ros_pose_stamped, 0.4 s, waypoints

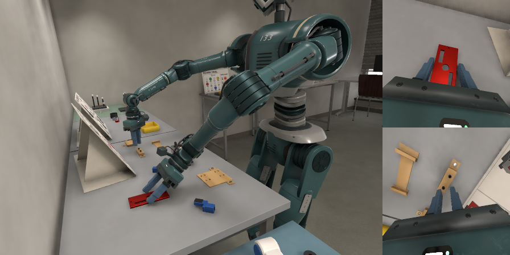R 596 -291 56, 0 1 -100, 61 79 1, 20. L 578 125 16, 78 10 -61, 12 -99 -1, 57. Base. Camera 584 782 421, -23 -93 -28, -96 26 -7
right_pose: {position: {x: 0.5959, y: -0.2905, z: 0.0562}, orientation: {x: 0.325, y: 0.946, z: 0.004, w: 0.001}}
right_gripper: {position: 0.0200}
left_pose: {position: {x: 0.5778, y: 0.1249, z: 0.0156}, orientation: {x: -0.897, y: -0.054, z: -0.438, w: 0.031}}
left_gripper: {position: 0.0574}
base: {forward: 0.0000, left: 0.0000, turn_left: 0.000}

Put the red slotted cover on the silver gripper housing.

left_pose: {position: {x: 0.5772, y: 0.1247, z: 0.0201}, orientation: {x: -0.897, y: -0.052, z: -0.438, w: 0.030}}
left_gripper: {position: 0.0450}
